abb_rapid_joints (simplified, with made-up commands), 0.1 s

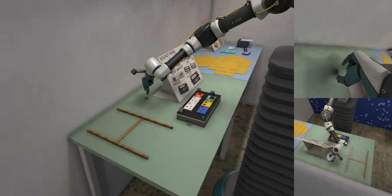R joints -20 59 60 33 -69 116, 124 -764 60, 0 0 -100, -61 -80 0, 23, tips 15 20 124, 15 74 126, 6 43 74, -10 41 66, -21 39 60. Torso joints 454. Base. Camera 963 -96 599, -69 -54 -48, -60 80 -4
MoveAbsJ [-20.0,59.0,60.3,32.6,-68.6,115.9], v10, fine, tool0;
g_MoveTo 23.0;
Set_thumb [15.5,20.4,124.2];
Set_index [15.3,73.6,125.5];
Set_middle [6.2,43.1,73.7];
Set_ring [-9.8,40.5,66.3];
Set_little [-21.2,38.6,59.8];
Set_torso [453.6];
Set_base [0.0,0.0,0.0];

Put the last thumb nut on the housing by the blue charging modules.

MoveAbsJ [-18.9,57.9,59.2,31.3,-68.2,115.5], v60, fine, tool0;
g_MoveTo 22.9;
Set_thumb [15.4,20.5,124.2];
Set_index [16.1,74.0,125.3];
Set_middle [6.2,43.8,73.2];
Set_ring [-9.9,40.5,65.5];
Set_little [-21.1,38.6,59.8];
